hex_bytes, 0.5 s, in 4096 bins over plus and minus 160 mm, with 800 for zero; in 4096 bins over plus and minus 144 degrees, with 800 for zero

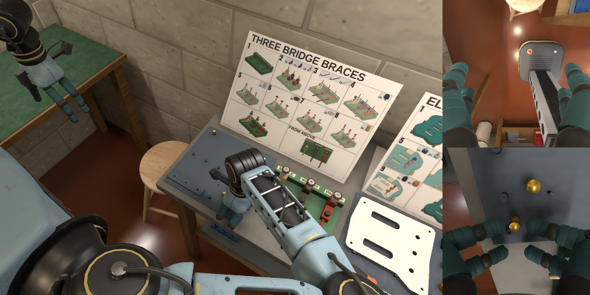R 61 699 299, 0 100 -1, 60 0 80, 19, tips 19 -18 109, 19 18 109, -19 17 109, -19 -17 109. L -392 506 500, 0 100 0, 86 0 -52, 112, tips 19 66 131, 19 -66 131, -19 -66 131, -19 66 131. Base. Camera 1553, 2 81 59, 100 -2 0

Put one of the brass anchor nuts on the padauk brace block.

800800800800800800EFE80083B80F8007BD80280078E802800878801800800800800800800000800800800800800800800800800800800800800800800
